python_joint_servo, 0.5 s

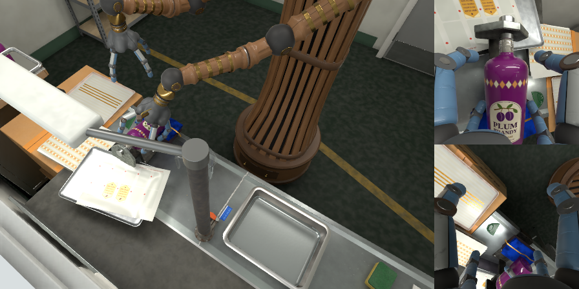R joints 72 37 -54 96 32 -116 -99, 584 -592 999, 0 0 -100, 0 100 0, 195, tips 0 -110 179, 109 0 179, 0 109 179, -109 0 179. L joints -48 49 23 42 -19 -53 173, 819 -339 932, 50 -30 -81, 60 -56 57, 145, tips 0 83 179, 83 0 179, 0 -82 179, -83 0 179. Torso joints 503. Camera 1185 262 1850, -45 -29 -84, -55 83 1
right.servo_j([1.256, 0.643, -0.936, 1.674, 0.565, -2.020, -1.730])
right.gripper.move(0.195)
right.move_thumb(0.000, -0.110, 0.179)
right.move_index(0.109, 0.000, 0.179)
right.move_middle(0.000, 0.109, 0.179)
right.move_ring(-0.109, 0.000, 0.179)
left.servo_j([-0.842, 0.851, 0.405, 0.738, -0.330, -0.920, 3.011])
left.gripper.move(0.145)
left.move_thumb(0.000, 0.083, 0.179)
left.move_index(0.083, 0.000, 0.179)
left.move_middle(0.000, -0.082, 0.179)
left.move_ring(-0.083, 0.000, 0.179)
torso.move(0.503)

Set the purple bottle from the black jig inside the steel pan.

left.gripper.move(0.122)
left.move_thumb(0.000, 0.070, 0.179)
left.move_index(0.071, 0.000, 0.179)
left.move_middle(0.000, -0.069, 0.179)
left.move_ring(-0.070, 0.000, 0.179)
